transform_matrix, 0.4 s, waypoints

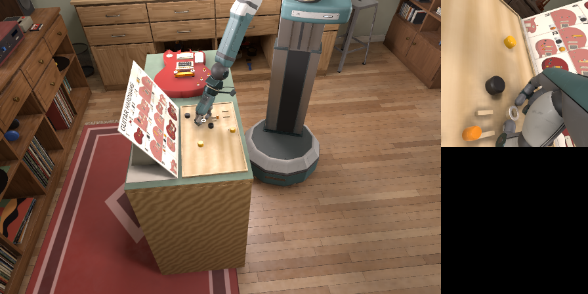R 625 -364 864, -6 -15 -99, 93 -36 0, 17, tips 17 25 106, 17 69 107, 6 44 75. Base. Camera 1562 -25 1728, -67 -19 -72, -25 97 -2
matrix: 0.360 0.931 -0.057 0.625 0.919 -0.364 -0.149 -0.364 -0.159 0.001 -0.987 0.864; gripper: 0.017; thumb: 0.017 0.025 0.106; index: 0.017 0.069 0.107; middle: 0.006 0.044 0.075
base: 0.000 0.000 0.000

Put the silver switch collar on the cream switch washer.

matrix: 0.361 0.931 -0.056 0.625 0.919 -0.365 -0.147 -0.364 -0.158 0.001 -0.987 0.864; gripper: 0.008; thumb: 0.017 0.030 0.106; index: 0.017 0.061 0.108
